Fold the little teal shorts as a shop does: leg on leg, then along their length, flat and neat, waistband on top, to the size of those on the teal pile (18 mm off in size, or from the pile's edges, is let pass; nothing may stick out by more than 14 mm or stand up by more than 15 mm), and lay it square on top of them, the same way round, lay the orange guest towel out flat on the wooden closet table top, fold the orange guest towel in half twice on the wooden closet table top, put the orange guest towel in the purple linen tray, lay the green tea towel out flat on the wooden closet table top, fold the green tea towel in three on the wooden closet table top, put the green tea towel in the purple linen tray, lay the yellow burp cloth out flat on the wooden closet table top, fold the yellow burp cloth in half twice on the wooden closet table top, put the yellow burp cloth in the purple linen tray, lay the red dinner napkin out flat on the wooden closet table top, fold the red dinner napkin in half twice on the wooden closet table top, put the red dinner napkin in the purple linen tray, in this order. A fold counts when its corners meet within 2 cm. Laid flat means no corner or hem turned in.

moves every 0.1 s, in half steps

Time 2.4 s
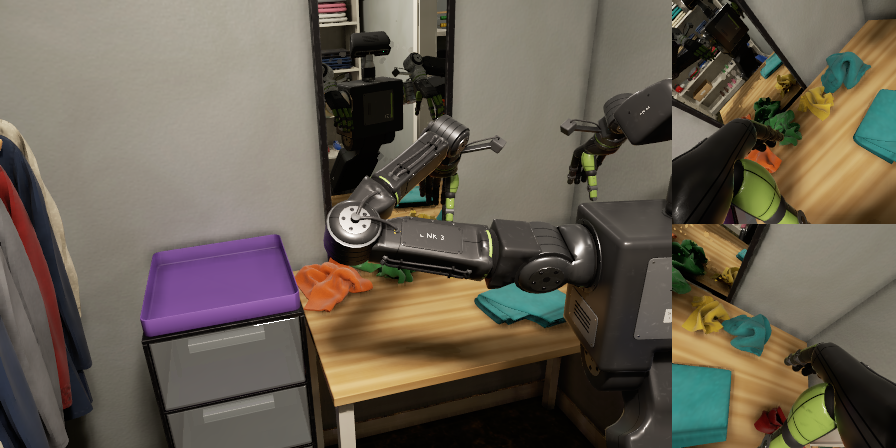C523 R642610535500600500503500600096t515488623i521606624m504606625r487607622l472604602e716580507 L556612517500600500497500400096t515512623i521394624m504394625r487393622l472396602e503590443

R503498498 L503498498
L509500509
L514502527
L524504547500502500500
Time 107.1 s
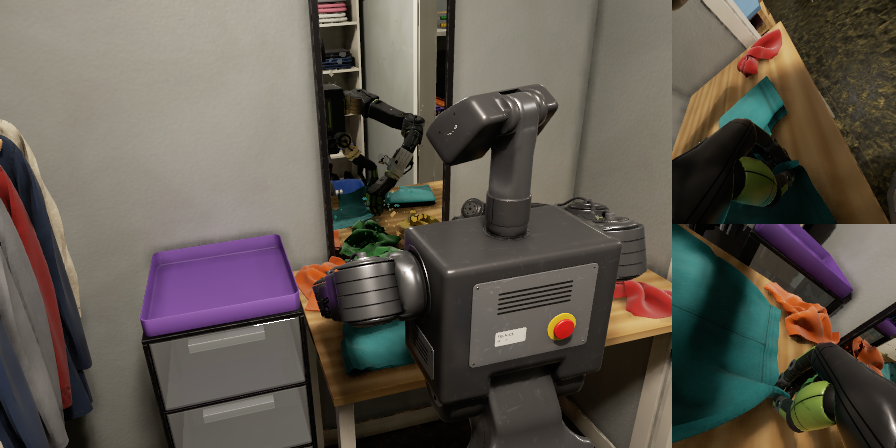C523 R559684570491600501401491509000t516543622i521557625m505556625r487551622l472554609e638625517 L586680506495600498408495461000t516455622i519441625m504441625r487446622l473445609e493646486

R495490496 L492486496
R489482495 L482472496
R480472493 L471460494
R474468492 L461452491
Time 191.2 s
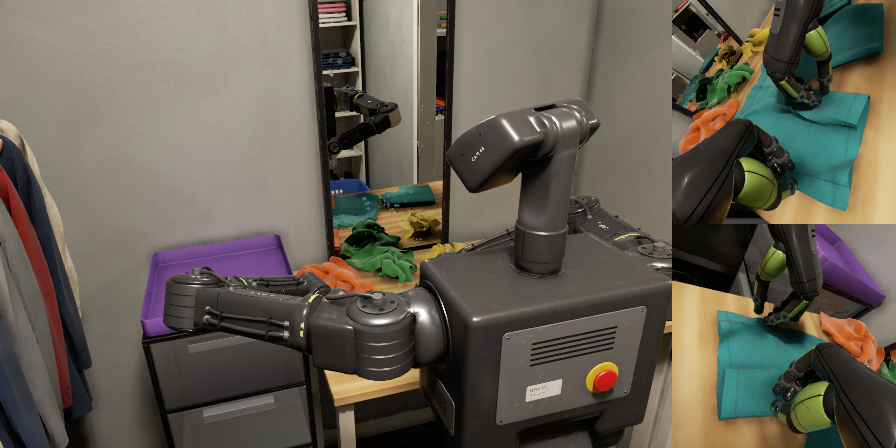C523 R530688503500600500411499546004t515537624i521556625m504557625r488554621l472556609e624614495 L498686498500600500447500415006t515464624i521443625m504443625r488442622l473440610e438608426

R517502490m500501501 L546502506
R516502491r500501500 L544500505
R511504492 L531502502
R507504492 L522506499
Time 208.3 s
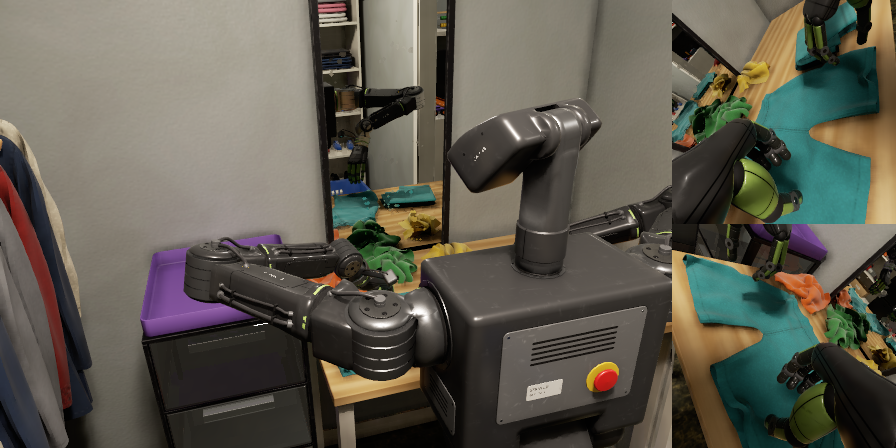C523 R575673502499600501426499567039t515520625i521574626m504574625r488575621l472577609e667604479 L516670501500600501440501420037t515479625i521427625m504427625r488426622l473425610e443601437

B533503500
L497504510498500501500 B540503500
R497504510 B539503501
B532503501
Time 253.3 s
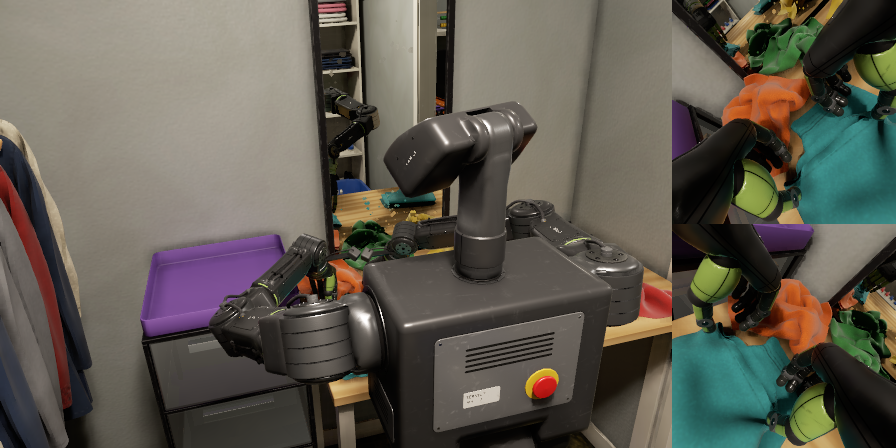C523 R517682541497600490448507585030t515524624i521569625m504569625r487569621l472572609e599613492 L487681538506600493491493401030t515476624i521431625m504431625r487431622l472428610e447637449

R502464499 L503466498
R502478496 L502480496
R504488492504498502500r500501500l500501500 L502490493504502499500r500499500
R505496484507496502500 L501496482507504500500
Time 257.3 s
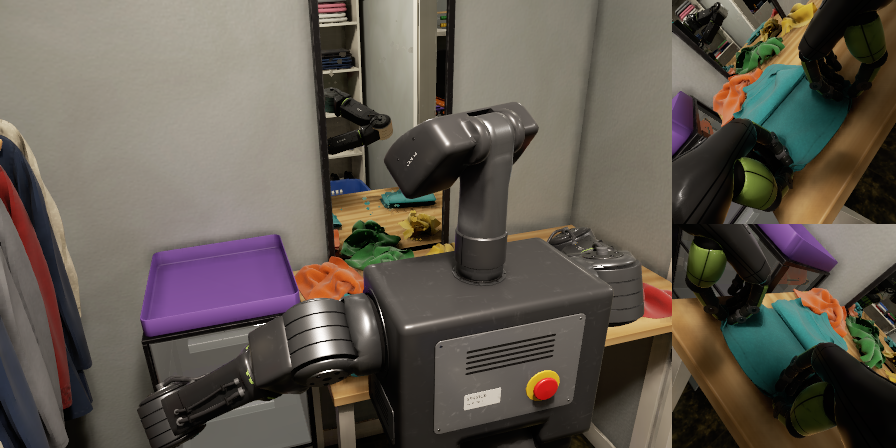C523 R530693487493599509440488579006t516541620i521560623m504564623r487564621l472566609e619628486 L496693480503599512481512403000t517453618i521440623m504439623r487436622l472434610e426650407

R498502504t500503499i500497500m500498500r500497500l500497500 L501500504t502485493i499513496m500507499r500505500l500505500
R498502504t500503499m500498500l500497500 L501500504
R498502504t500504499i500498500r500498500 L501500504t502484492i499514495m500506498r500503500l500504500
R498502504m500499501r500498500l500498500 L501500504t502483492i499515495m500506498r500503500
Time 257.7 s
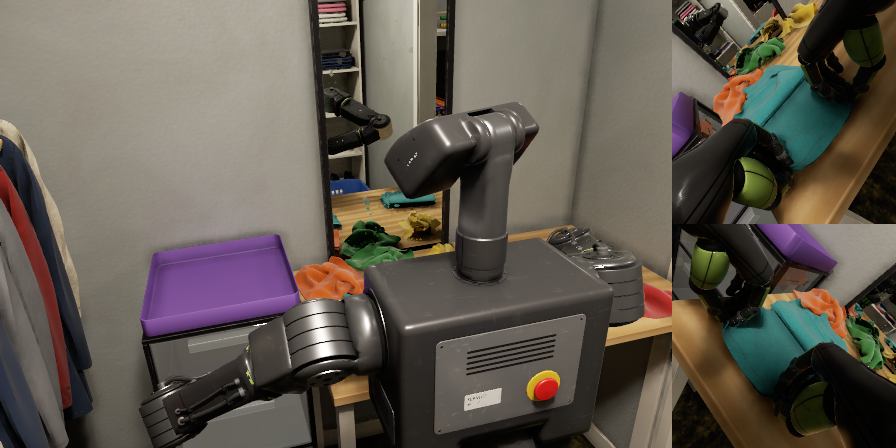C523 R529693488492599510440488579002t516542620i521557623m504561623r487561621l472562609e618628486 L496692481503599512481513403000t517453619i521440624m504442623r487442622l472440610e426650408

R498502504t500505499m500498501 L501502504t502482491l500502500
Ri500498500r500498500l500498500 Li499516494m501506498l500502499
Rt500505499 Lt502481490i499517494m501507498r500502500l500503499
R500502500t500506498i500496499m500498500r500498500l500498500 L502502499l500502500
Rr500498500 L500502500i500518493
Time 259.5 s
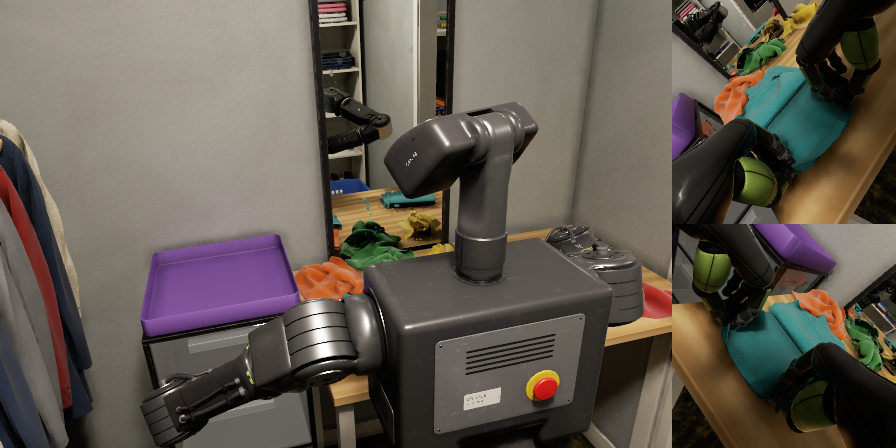C523 R528691489493599509441489580000t516544621i520557624m504556623r487555621l472557609e618626487 L496690482503599511482512402000t518452620i523441625m504445624r487447622l472445609e426650409

R499454508497506500500t501508497e497468510 L500454507497496500500i497519492l500501500e497484527
R499456508497506500500e497466510 L500454510497494500500e500482530
R498460511496506501500i500493498l500499500 L499460516494494499500i497520492
R497462517496504501500 L498462521496494498500r500501500
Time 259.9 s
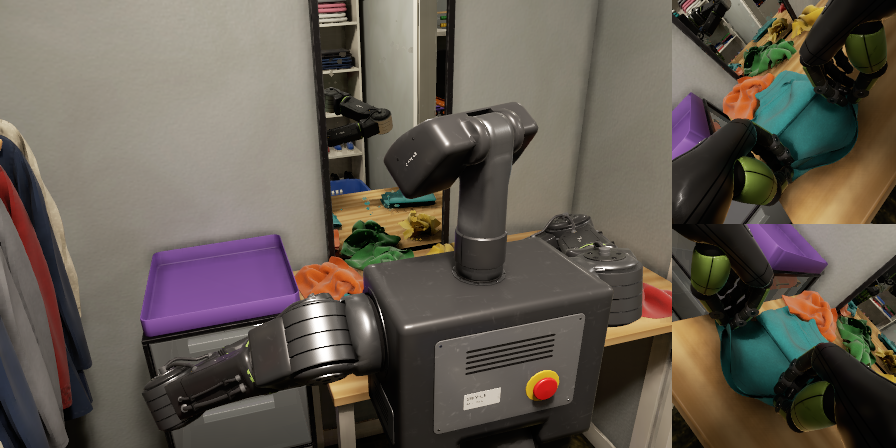C523 R528682491493600507444491582000t516544621i520557624m504556624r487554621l472556609e618620488 L495681485503600509486509401000t517451620i522440626m504444625r487447622l472446609e426646415

R498468521497504500500t501508497r500499500 L497466522497496500500m500508496
R499474518497504500500m500499500 L497472520497496500500t502479488i498521491
R499482516t501509497 L499480513m501509496
R500490507i500493498 L499488506l500501500
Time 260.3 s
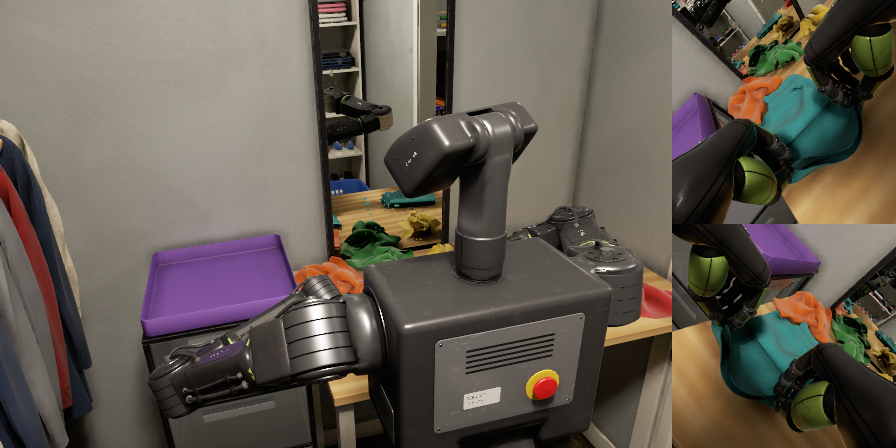C523 R527676495494600505446493584000t516544622i521557625m504556624r487553621l472556609e618616489 L495676489504600507488507401000t518451620i525441626m504444625r487448622l472446609e427645419

Ri500492498m500498500l500499500
Rm500498499r500499500 L502498499i494520492
Rt501510496m500497499l500498500
Ri499492497r500498500
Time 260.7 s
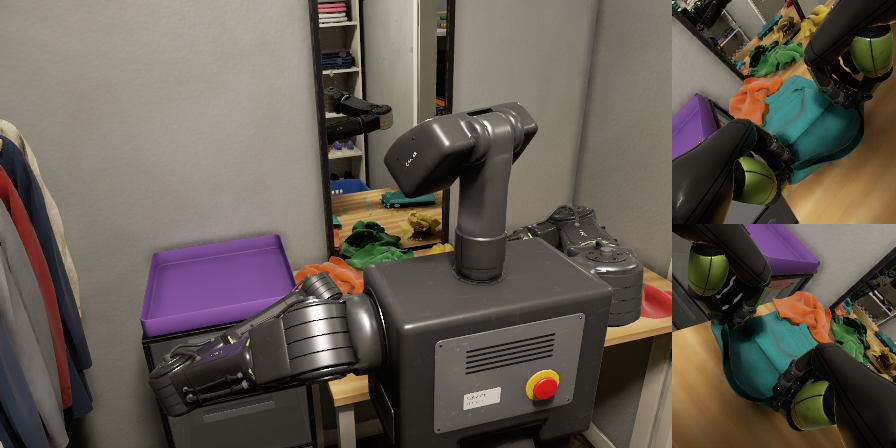C523 R527676496494600505446493584000t516544622i521556625m504555624r487553621l472555609e618616489 L495675489504600507488507401000t516451620i521440626m505445625r487448622l473447609e427644420

Li499522491r500501500
Lt503478488
R500496500500502500500 L500496500
R499490508 L499490508500498500500t502478488m500509496
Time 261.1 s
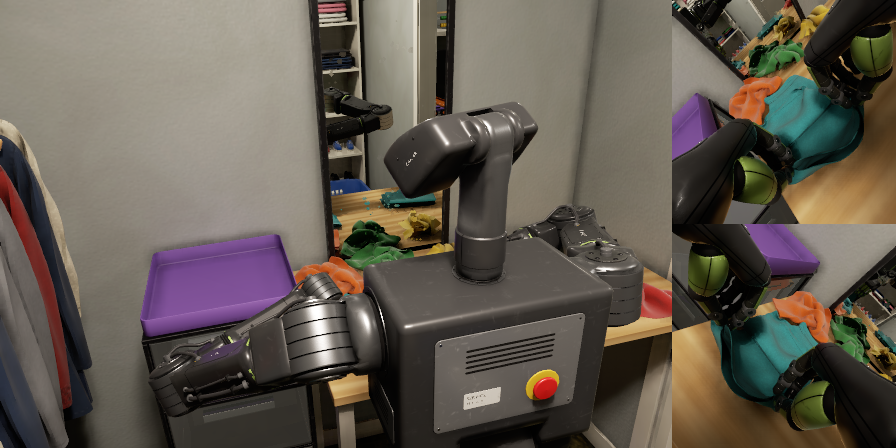C523 R527676496494600505447493584000t516544622i521556625m504554624r487551621l472554609e618616489 L495675489504600507488507401000t518451620i524441626m505445625r487449622l473447609e427644420

R497484517497502500500 L496482518499496498500l500501500
R497478527497504500500 L494476526497496500500
R498476534497506500500 L493474535497496500500r500501500
R497478537497506500500e498478504 L492476540497494500500
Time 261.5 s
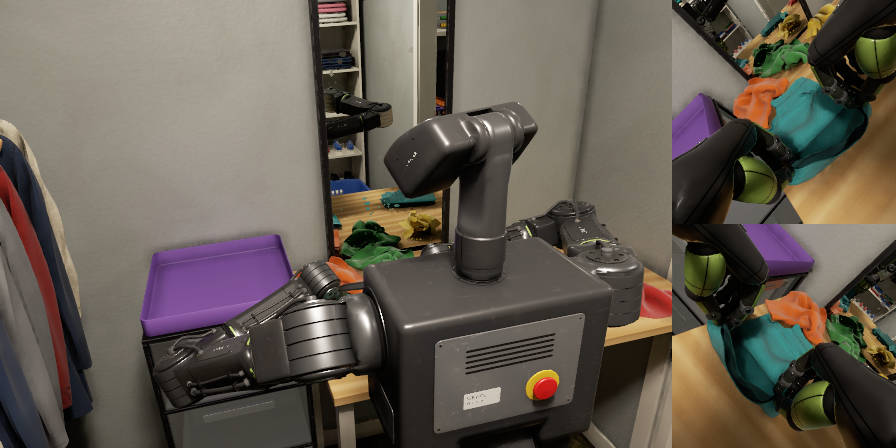C523 R526672501494600503449495586000t516544622i521556625m504554624r487551621l472554609e618613489 L493671495504600505491506401000t518451620i525441626m504445625r487449622l473448609e429643424

R496482538496504501500e495478504 L491480541496494498500
R495486541496504501500 L489484543
R496488542497506500500 L492488543499496498500
R496494542497506500500 L493492545497494500500
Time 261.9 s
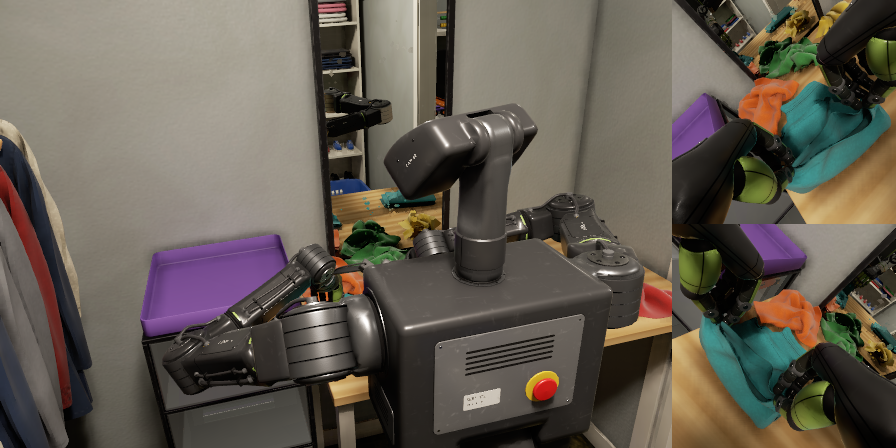C523 R525670510494600500452497588000t516544622i521556625m504554624r487551621l472554609e616610490 L491668505505600503495503400000t518451620i525441626m504445625r487450622l473448609e431641430

R495498544497506500500 L493496545497494500500
R495502544497506500500 L490500544499494498500
R495504544498504501500 L489502543498494497500
R495504544497504502500 L491504541496494498500e517490523
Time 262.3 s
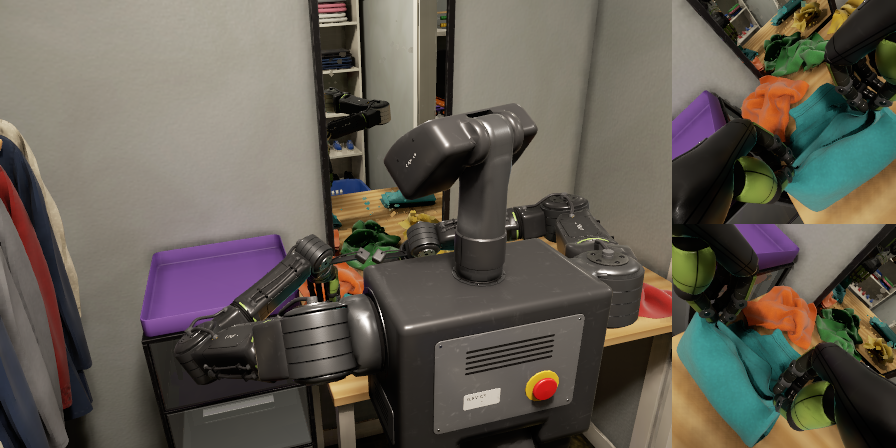C523 R524670520494600498456500590000t516544622i521556625m504554624r487551621l472554609e614611491 L489669515507600501499501400000t518451620i525441626m504446625r487450622l473448609e435641435

R495506541496506501500 L492508540497494500500
R496512538497506500500 L494514539499494498500
R497518537497506500500 L494518536499494498500
R496518535498506501500 L495520534499494498500
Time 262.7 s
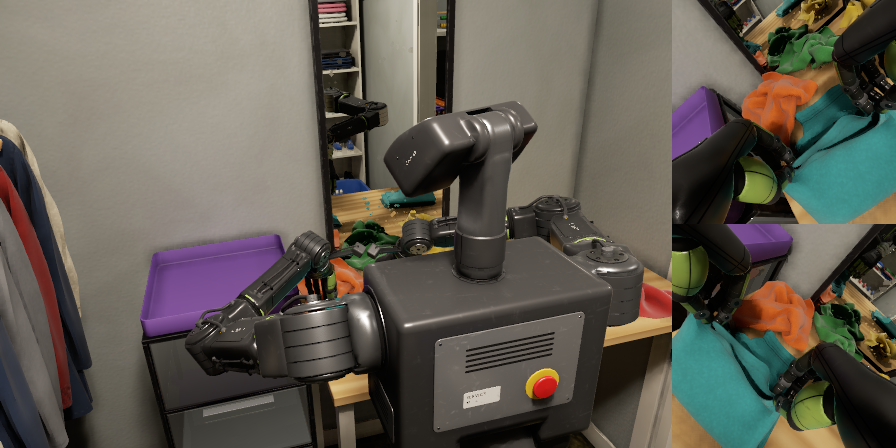C523 R523673529494600495460503591000t516544622i521556625m504554624r487551621l472554609e610612491 L487672523508600498504498400000t518451620i525441626m504446625r487450622l473448609e439640440

R495522531498506501500 L495522531499494498500
R494526526498506501500 L497528527497496500500
R494526522497504500500e477510502 L497530522497496500500
R496528518496504501500e478510501 L496532518499494498500
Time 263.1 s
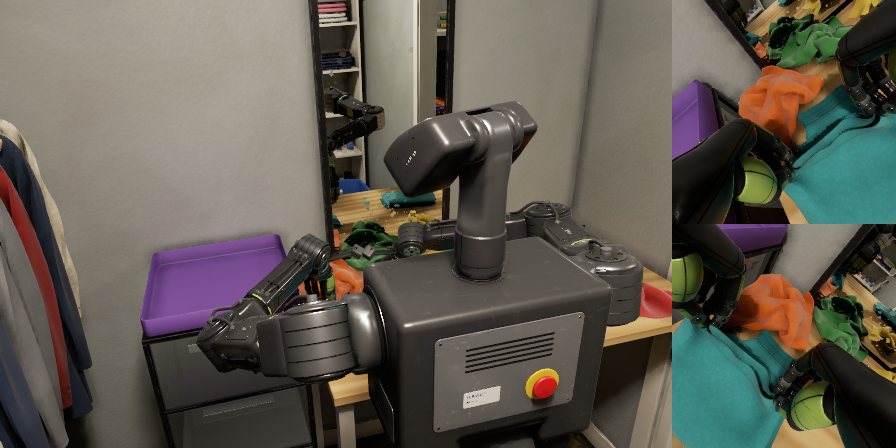C523 R521679535494600493463505593000t516544622i521556625m504554624r487551621l472554609e605615492 L486678530509600496507496400000t518451620i525441626m504446625r487450622l473448609e443641443

R498530514497506502500 L495532514498494497500
R500532510498506501500 L498532511498494497500
R500532507498506501500 L499532508497494500500
R500524503498504501500 L498526504
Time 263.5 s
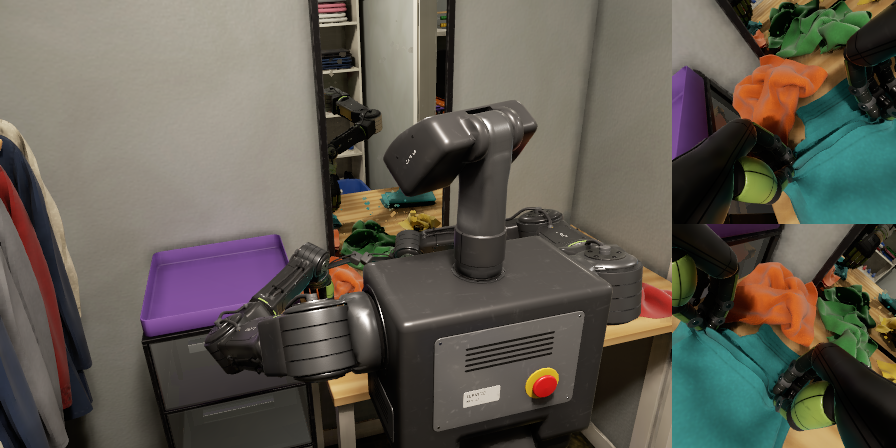C523 R521686538493599490467507594000t516544622i521556625m504554624r487551621l472554609e602619491 L486686533511599494511493401000t518451620i525441626m504446625r487450622l473448609e446643444

R500516500 L500518500500498500500
R500506497500502500500
hold
hold
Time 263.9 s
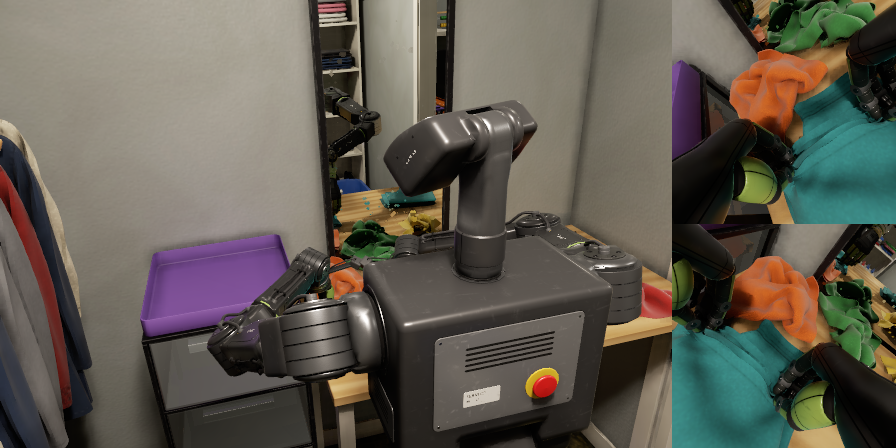C523 R521688538492599490469507595000t516544622i521556625m504554624r487551621l472554609e602620491 L486688533511599494512493401000t518451620i525441626m504446625r487450622l473448609e447644443

R502498499
Rt501508497i499493497 L500498500
R501498502t501505498i500494498m501499500 L501498502t500488494i495516494m500506497r500498500l500498500
Rt501504499i500495498m501500500r500501500 L502496503t498505501i496505497m500498499r500492500l500493500
R499498506t500499500i500497499m500501500r500503500l500503500 L501496504t497514504i497500499m500495500r501493500
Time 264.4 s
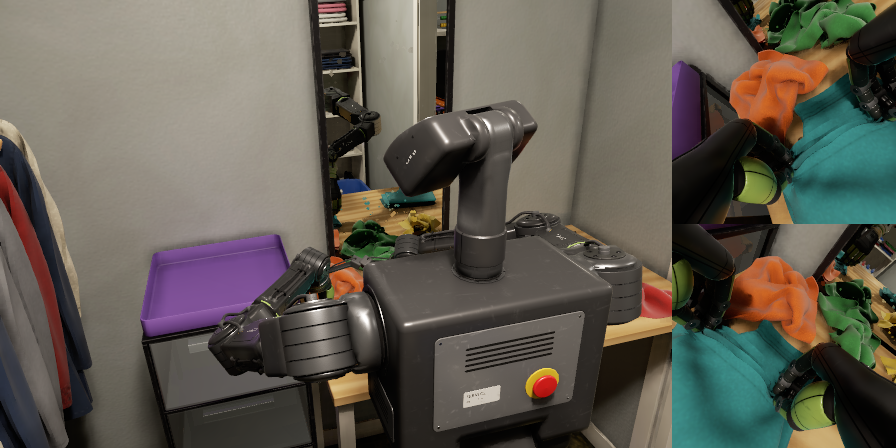C523 R521688539492599490468507595000t516544622i521556625m504555624r487551621l472554609e602620491 L486688534511599494512493401000t517452621i522441626m504445625r487448622l473446609e447644444

R499496508t499491502i500504500m500506501r500509500l499509500 L499496506t498520504i499496499m500491500r500490500l498490500
R498496507t499487502i500506500m500508501r500511500l500509500 L499496506t499519503m500492500r500492500l500493500
R499494506t500485502i500509501m500510501r500511500l500510500 L499496506i500493500m500492500r500491500l500492500
R501494504i500508501m500511501r500508500l500508500 L499496506t500505500i500495500r500494500l501494500
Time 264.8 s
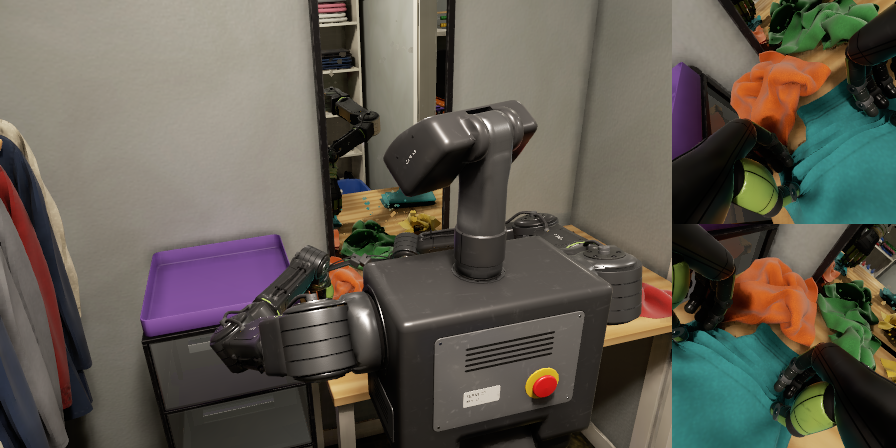C523 R520688541492599490468507595014t515532624i521562625m504562625r487562621l472563609e600620491 L485688535511599494512493401022t515473625i521437625m504435625r487436622l472435609e448644445

Rt500492500i500506500m500511500r500507500l500508500 L500494503t500503500i500494500m500495501r500494500l500493500
R500494500i500504500m500506500l500506500 L501492502
R500488500m500501500 L500488500m500498500
R502476499m500498500 L502476499
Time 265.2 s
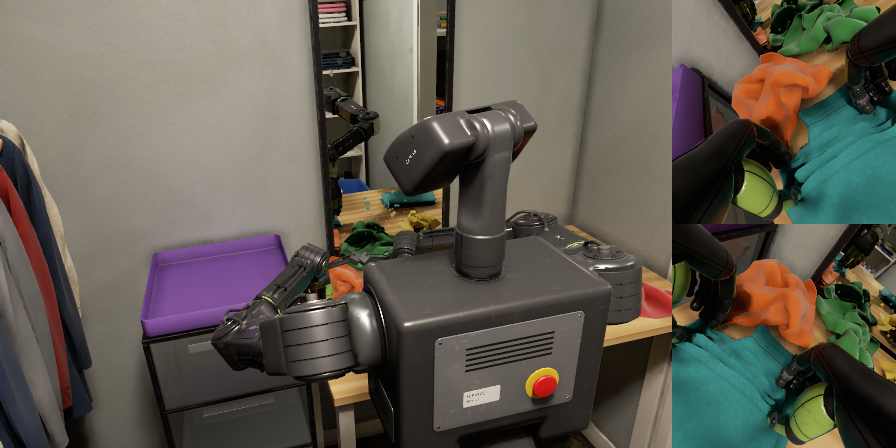C523 R520687541492599490468507595030t515525624i521568626m504571625r487569621l472572609e600619491 L485687536511599494512493401030t515475625i521431625m504431626r487431622l472429609e448643446

R502464499 L499464498
R502456499 L499454498
R502454499i500501500r500501500e501472504 L500454497
R500460497 L503462498
